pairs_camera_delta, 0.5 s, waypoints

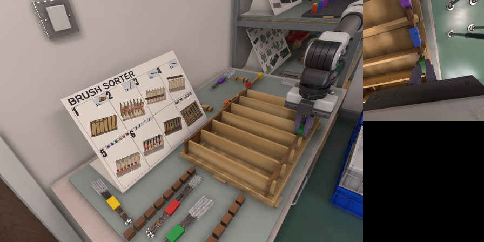R 357 26 623, 10 81 58, 75 32 -58, 12. Base. Camera 1308, -10 -81 -58

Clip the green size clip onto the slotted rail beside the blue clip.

position x=+0 y=+1 z=+1 grip=+14
